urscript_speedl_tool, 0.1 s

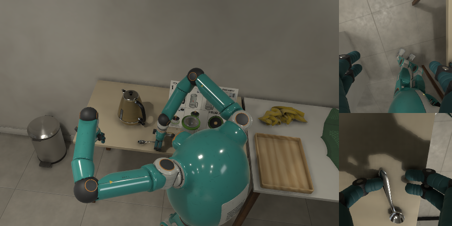R 35 1464 1125, -12 99 1, -9 0 -100, 31, tips 0 -27 130, 12 22 131, -12 21 130. L -256 1136 822, 0 100 0, 40 0 92, 111, tips 0 64 145, 12 -63 146, -12 -63 146. Base. Camera 1469, 5 72 69, 100 -7 0

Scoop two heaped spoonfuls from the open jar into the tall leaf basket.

speedl(in_tool([-0.003, 0.000, -0.025, 0.00, 0.00, 0.00]), a=5) # right
rq_move(195) # right
set_thumb([0.000, 0.000, 0.000]) # right
set_index([0.000, 0.000, 0.000]) # right
set_middle([0.000, 0.000, 0.000]) # right
speedl(in_tool([0.000, 0.000, 0.000, 0.00, 0.00, 0.00]), a=5) # left
rq_move(31) # left
set_thumb([0.000, 0.000, 0.000]) # left
set_index([0.000, 0.000, 0.000]) # left
set_middle([0.000, 0.000, 0.000]) # left
set_base([0.000, 0.000, 0.00])
